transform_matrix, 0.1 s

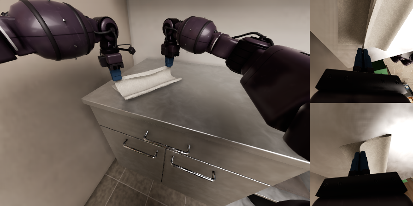R 868 -363 973, -1 -1 -100, -98 -19 1, 2. L 808 -58 973, 0 -1 -100, -98 -20 0, 2. Camera 339 -35 1166, 72 -32 -62, -41 -91 0
right matrix: 0.187 -0.982 -0.007 0.868 -0.982 -0.187 -0.009 -0.363 0.008 0.009 -1.000 0.973; gripper: 0.002
left matrix: 0.201 -0.980 -0.003 0.808 -0.980 -0.201 -0.007 -0.058 0.007 0.004 -1.000 0.973; gripper: 0.002

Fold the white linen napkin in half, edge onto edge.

right matrix: 0.187 -0.982 -0.003 0.876 -0.982 -0.187 -0.011 -0.362 0.010 0.005 -1.000 0.963; gripper: 0.005
left matrix: 0.199 -0.980 0.001 0.817 -0.980 -0.199 -0.008 -0.055 0.008 0.001 -1.000 0.962; gripper: 0.000
